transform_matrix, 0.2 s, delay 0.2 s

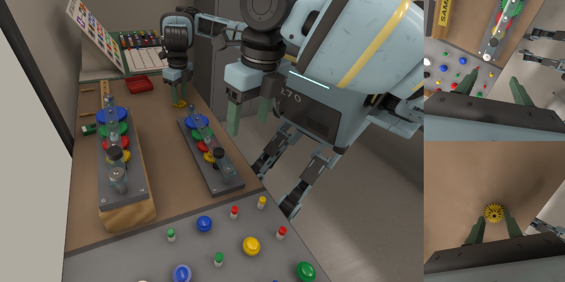R 395 -327 35, 0 0 -100, -94 -34 0, 42. L 483 74 202, 0 0 -100, -100 5 0, 70. Base. Camera 771 291 458, -50 -56 -66, -77 63 5
right matrix: 0.339 -0.941 0.002 0.395 -0.941 -0.339 -0.004 -0.327 0.004 -0.001 -1.000 0.035; gripper: 0.042
left matrix: -0.054 -0.999 0.001 0.483 -0.999 0.054 0.000 0.074 0.000 -0.001 -1.000 0.202; gripper: 0.070
base: 0.000 0.000 0.000

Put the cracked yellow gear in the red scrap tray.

right matrix: 0.340 -0.941 0.003 0.395 -0.941 -0.340 -0.005 -0.327 0.006 -0.002 -1.000 0.023
left matrix: -0.054 -0.999 0.000 0.483 -0.999 0.054 0.001 0.074 -0.001 0.000 -1.000 0.202
